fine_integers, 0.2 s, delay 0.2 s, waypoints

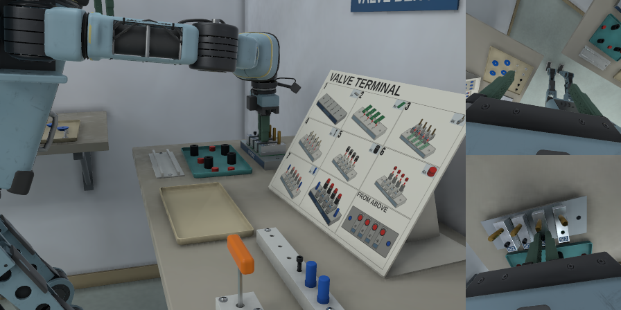R 620 -152 66, 1 2 -100, -26 -96 -2, 9. L 330 279 391, 0 0 -100, 0 -100 0, 110. Base. Camera -84 -1206 381, 48 83 -28, 87 -50 -1
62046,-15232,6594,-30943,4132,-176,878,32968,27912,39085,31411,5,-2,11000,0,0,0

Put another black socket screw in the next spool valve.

62049,-15253,6468,-30941,4139,-169,1978,33005,27897,39066,31416,0,0,11000,23,17,7
